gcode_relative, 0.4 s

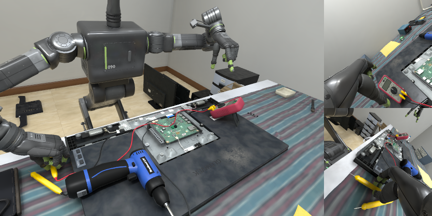R 451 -355 29, 0 0 -100, 0 100 0, 9, tips 15 33 124, 24 57 125, 6 57 125, -10 41 57, -21 40 52. L 467 290 251, 25 -4 -97, -95 16 -26, 69, tips 15 12 123, 15 -101 125, 6 -43 74, -10 -40 66, -21 -39 60. Camera 915 -319 477, -69 50 -53, 55 83 8

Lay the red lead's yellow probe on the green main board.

T1 G91 G1 X0.7 Y1.6 Z25.1 A0.0 B0.0 C-0.3 S0.0
T1 M100 (ring) -0.2 1.2 -1.0
T1 M100 (little) -0.4 0.9 -1.2
T2 G91 G1 X0.0 Y0.0 Z0.0 A0.0 B0.0 C0.0 S69.8
